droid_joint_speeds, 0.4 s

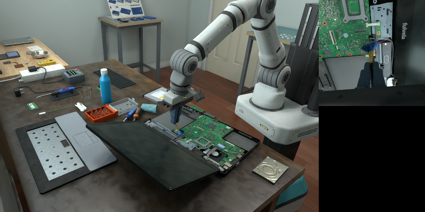R joints -13 32 89 -7 59 -95, 636 107 68, 4 -9 -99, 93 36 0, 6. Torso joints 305. Base. Camera 1002 771 546, -36 -79 -49, -91 40 2

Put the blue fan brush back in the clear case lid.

[0.13, 0.02, -0.04, 0.00, 0.01, -0.13, 1.00, 0.000, 0.000, 0.000, 0.000]
